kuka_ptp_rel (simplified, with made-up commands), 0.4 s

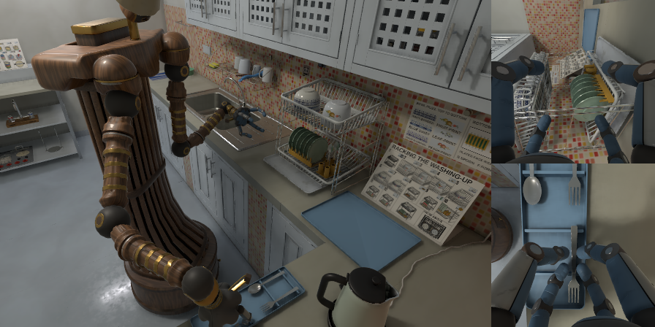R joints 78 49 -60 72 60 -91 69, 633 -681 51, 24 25 -94, 5 -97 -25, 25, tips 0 -22 179, 22 0 179, 0 22 179, -22 0 179. L joints 65 -11 -1 124 87 -99 -22, 472 403 211, 84 -54 -10, -44 -56 -70, 129, tips 0 74 179, 74 0 179, 0 -75 179, -74 0 179. Torso joints 404. Base. Camera 799 -1179 980, -20 82 -54, 97 24 0

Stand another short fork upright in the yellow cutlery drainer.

R: PTP_REL {A1 -0.21, A2 -0.89, A3 -0.26, A4 -1.32, A5 -0.42, A6 0.83, A7 -2.21}
L: GRIP(130.1)
